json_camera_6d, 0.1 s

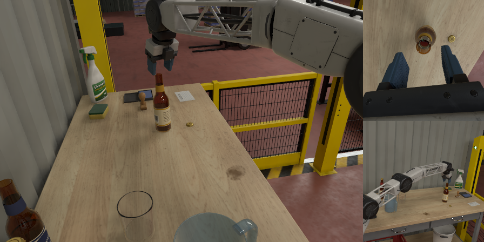R -75 -186 923, -14 71 69, 81 -32 49, 55. Camera 524, -5 -88 -47
{"arm": {"position": [-0.075, -0.186, 0.923], "rotation": [-0.565, -0.633, 0.529, 0.813, -0.317, 0.488], "gripper": 0.055}}

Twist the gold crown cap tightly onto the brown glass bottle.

{"arm": {"position": [-0.068, -0.194, 0.920], "rotation": [-0.637, -0.584, 0.502, 0.758, -0.359, 0.544], "gripper": 0.055}}
